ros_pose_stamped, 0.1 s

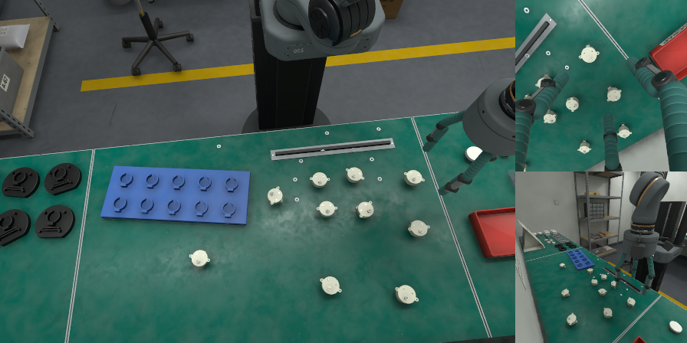R 525 213 956, 0 0 -100, 0 100 0, 93. Base. Camera 754 -163 1528, -42 0 -91, 10 99 -4
pose: {position: {x: 0.5252, y: 0.2135, z: 0.9563}, orientation: {x: 0.000, y: -1.000, z: 0.001, w: 0.000}}
gripper: {position: 0.0931}
base: {forward: 0.0000, left: 0.0000, turn_left: 0.000}

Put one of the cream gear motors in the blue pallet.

pose: {position: {x: 0.5090, y: 0.2101, z: 0.9268}, orientation: {x: 0.000, y: -1.000, z: 0.001, w: 0.000}}
gripper: {position: 0.0577}
